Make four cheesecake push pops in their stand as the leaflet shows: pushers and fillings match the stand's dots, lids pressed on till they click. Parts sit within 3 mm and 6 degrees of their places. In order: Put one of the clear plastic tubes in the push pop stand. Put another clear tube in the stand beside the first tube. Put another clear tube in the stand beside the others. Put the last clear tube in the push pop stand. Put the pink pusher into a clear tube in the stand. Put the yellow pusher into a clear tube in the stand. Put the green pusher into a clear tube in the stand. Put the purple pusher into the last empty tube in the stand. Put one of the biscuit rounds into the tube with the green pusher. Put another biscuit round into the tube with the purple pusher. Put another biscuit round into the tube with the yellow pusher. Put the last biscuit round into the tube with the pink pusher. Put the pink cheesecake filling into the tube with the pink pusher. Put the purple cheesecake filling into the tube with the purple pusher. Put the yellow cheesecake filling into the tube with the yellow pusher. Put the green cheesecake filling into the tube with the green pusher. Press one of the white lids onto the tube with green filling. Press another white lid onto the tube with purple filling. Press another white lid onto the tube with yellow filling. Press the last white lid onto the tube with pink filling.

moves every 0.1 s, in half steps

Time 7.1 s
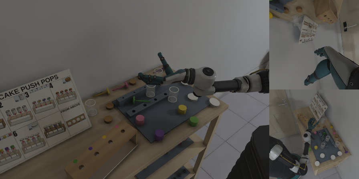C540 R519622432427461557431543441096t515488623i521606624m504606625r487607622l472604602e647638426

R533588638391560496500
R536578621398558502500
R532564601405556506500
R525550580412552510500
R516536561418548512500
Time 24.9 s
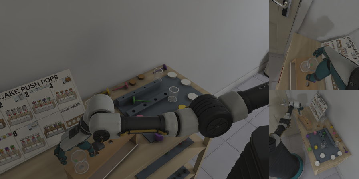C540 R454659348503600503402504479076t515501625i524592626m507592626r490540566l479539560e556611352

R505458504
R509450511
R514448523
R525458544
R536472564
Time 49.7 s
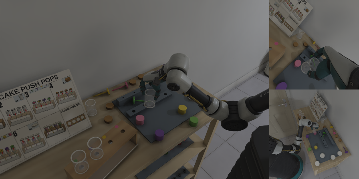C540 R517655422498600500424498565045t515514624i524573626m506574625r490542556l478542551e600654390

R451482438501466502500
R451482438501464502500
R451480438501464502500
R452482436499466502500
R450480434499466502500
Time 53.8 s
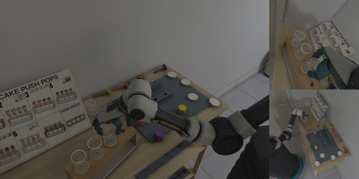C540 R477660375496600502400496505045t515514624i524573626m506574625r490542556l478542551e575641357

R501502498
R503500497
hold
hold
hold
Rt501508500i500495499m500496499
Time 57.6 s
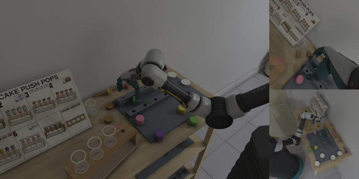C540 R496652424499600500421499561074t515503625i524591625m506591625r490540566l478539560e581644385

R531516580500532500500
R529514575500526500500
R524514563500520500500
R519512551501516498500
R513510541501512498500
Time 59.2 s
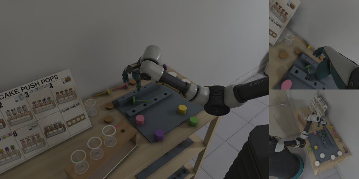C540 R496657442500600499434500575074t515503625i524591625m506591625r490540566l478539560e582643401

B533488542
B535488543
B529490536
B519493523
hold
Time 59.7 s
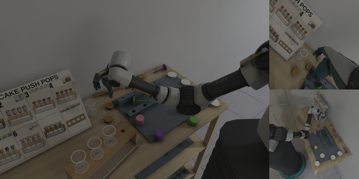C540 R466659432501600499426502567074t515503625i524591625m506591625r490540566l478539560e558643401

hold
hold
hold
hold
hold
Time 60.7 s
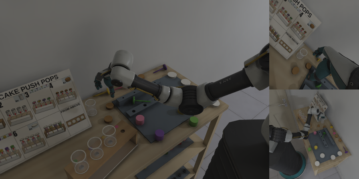C540 R468658432500600499426501567074t515503625i524591625m506591625r490540566l478539560e558643401

R494500500
R487504501
R479508502500502500500
R474512505
R467516505500504500500
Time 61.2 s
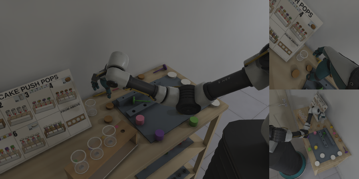C540 R464660433501600499426501568074t515503625i524591625m506591625r490540566l478539560e555641400

R460520507500506500500
R459526507
R459528507501506502500
R462532508501506502500
R464534509
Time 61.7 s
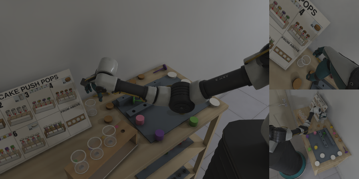C540 R453668436501600499430501571074t515503625i524591625m506591625r490540566l478539560e548635396

R471538508
R473542507
R479544507
R484544504
R491538502
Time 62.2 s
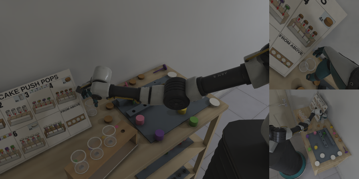C540 R447680438501600499430501571074t515503625i524591625m506592625r490540566l478539560e541629394

R496532499
R501520498
R503512497500502500500
R503504497
hold
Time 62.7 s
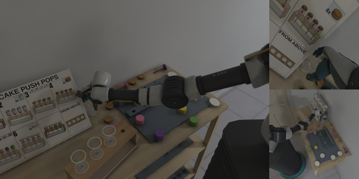C540 R446685438501600499431501572074t515503625i524591625m506592625r490540566l478539560e540626393

hold
hold
Rt500503500i500494500m500495500
hold
Rt500503500i500494500m500495500
Rt500503500i500495500m500495500
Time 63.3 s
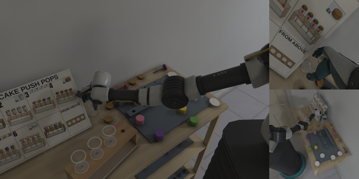C540 R446685438501600499431501572065t515506625i524585625m506586625r490540566l478539560e540626393

Rt500503500i500495500m500495500
Rt500503500i500495500m500495500
Rt500504500i500495500m500495500
Ri500495500m500495500
Rt500504500i500495500m500495500
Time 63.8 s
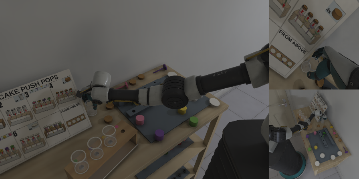C540 R446685438501600499431501572052t515511625i524576625m506578626r490540566l478539560e540626393

Rt500504500i500495500m500495500
Rt500504500i500495500m500495500
Rt500499500i499500500m500495500
Rt500501500i499499500m500499500
R502496499t500506499i499498499m500499499r500500499
Rt501512499i500495499m500497499r500500497l501500497
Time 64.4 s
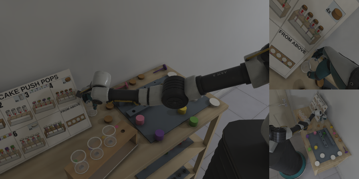C540 R446685438501600499431501572047t515512625i523574625m506573626r490540566l478539560e539626393

Rt501512499m500495499
Ri500493499m500494498r500500497
Rr500500497l501500498
R505490497l501500498
R505484497t500511499m500495499r500500497l500500498
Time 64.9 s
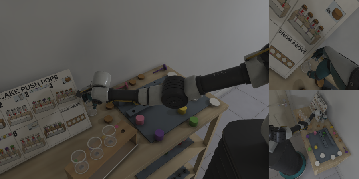C540 R446684438501600499431501572045t515513625i524573625m506573625r490540561l479539555e540626393

R503474497l500500498
R503464497r500501497l500500498
R503452497
R505442497t501511499r500501498l500501498
R506432493
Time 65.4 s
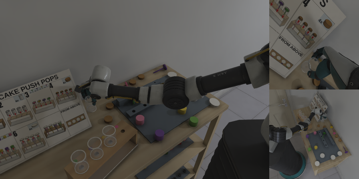C540 R447676438500600499431501572045t515513625i524573625m506573625r490541558l479540552e541628394

R509422490
R518418482500496500500r500501499l500501499
R529418471500492500500
R545428459501486498500
R556438449501478498500r499502499l500501500
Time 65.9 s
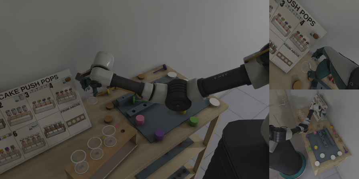C540 R451658432500600499427501569045t515513625i524573625m506573625r490542556l478541551e544632395

R566452444501472498500
R568458443499468498500
R568466443499466496500
R565470441499466496500
R562476435499466496500
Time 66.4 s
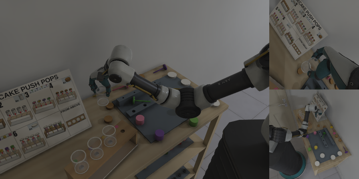C540 R467649419502600500412502548045t515513625i524573625m506573625r489543556l478542551e555642395

R556480429499466498500
R553484424499466498500
R550490419499466496500
R548496418499470496500
R544502425499476498500
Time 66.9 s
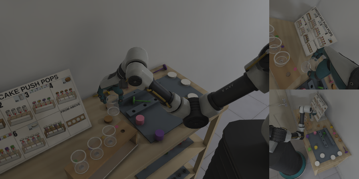C540 R479646403504600501403503524045t515513625i524573625m506573625r489543556l478542551e561649387

R541510437499484498500
R540518449500490500500
R532524461
R522528473500498500500
R513526485
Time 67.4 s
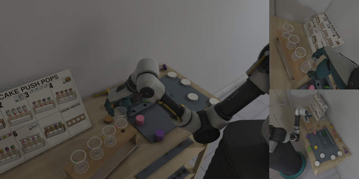C540 R488651389504600501401504514045t515513625i524573625m506573625r489543556l478542551e568654375

R508520494
R503512497
R502504499t502511499i498494499
hold
hold
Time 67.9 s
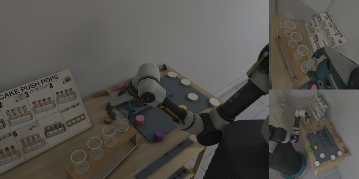C540 R489655389504600501401504514045t516513625i523573625m506572625r489543556l478542551e570655375

hold
R502498499
R502502499
R503504497498500501500
R503506497
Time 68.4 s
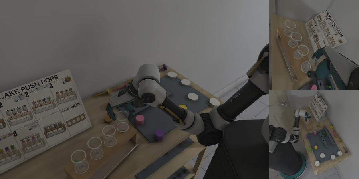C540 R489655389504600501401504514045t516513625i523573625m506572625r489543556l478542551e571656375

R503508497499500502500t500512499
R502510499
R501510496
R501508498
R501506496
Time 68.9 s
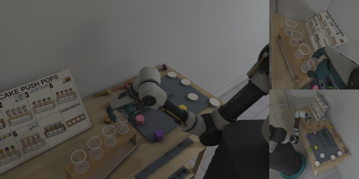C540 R489658389503600500401503514045t516513625i523573625m506572625r489543556l478542551e573657375

R501506498t499511499
R502506499
R502506499
R502504499
R501502498
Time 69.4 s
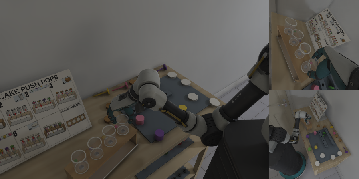C540 R489660389503600500401503514045t515513625i523573625m506572625r489543556l478542551e575657375

hold
R501498496
hold
hold
R502498499
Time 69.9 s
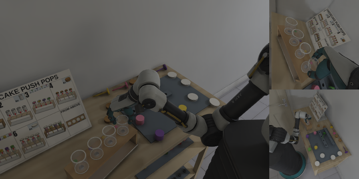C540 R489661389503600500401503514045t515513625i523573625m506572625r489543556l478542551e575657375

Rt500508499i500496499m500496499
Rt500503500i500499500m500499500
Rt500499500i500501500m500501500
Rt500497500i500503500m500503500
Rt500495500i500505500m500505500
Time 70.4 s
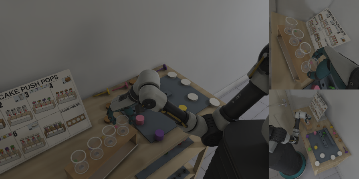C540 R489661389503600500401503514050t515510625i524575625m506575625r489543556l478542551e575657375

Rt500489500i500514500m500515500r500498504l501498503
Rt500494500m500513500r500499503l500499503
Rt500499500r500498506l500499504
Rr500499504
Rr500500504
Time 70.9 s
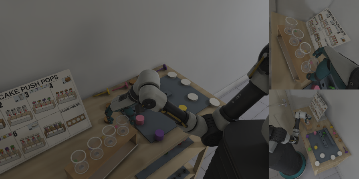C540 R489661389503600500401503514069t515505625i524588625m506589625r490541562l478540556e575657375

Rr500500502l501498503
Rr500500502l501498503
Rr500500502l501499503
hold
Rr500499501
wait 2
R499498496
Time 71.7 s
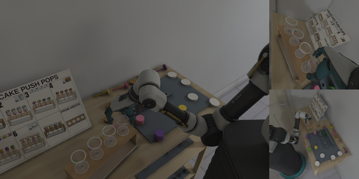C540 R489661389503600500401503514069t515505625i524588625m506589625r490540566l479539559e575657375

hold
R501496498
hold
hold
R501490496
